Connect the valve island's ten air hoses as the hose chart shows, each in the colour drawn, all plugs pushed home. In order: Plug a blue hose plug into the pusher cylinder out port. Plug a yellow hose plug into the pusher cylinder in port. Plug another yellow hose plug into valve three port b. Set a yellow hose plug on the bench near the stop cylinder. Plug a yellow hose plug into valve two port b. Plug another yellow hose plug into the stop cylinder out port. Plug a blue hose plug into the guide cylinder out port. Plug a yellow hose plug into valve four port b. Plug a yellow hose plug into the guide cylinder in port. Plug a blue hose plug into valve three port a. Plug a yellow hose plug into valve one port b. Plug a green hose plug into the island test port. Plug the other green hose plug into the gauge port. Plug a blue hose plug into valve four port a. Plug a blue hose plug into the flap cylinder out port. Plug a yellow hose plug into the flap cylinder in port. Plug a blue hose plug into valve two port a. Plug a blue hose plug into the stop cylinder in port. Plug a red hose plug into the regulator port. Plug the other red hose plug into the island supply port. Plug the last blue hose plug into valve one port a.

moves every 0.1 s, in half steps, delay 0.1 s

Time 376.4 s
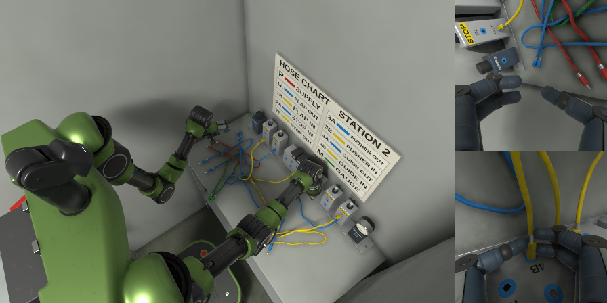C558 R550812389483590540445458572005t500489628i512511630m488511630e492740316 L462784453554577535421560490023t500521630i512480630m488480631e398767374

hold
hold
R502496502
R500496500
R498496498
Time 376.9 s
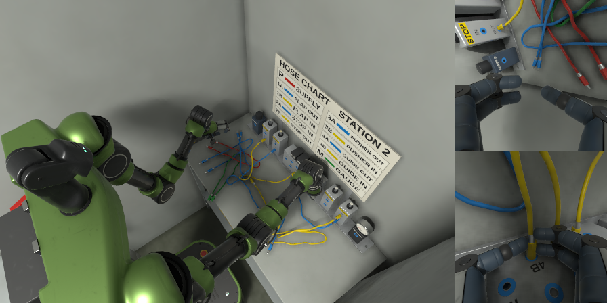C558 R550812389483590540445458572005t500489628i512511630m488511630e492740316 L462784453554577535421560490023t500521630i512480630m488480631e398767374

R498496496
hold
hold
hold
R498496498t500513491i500489494m500489494
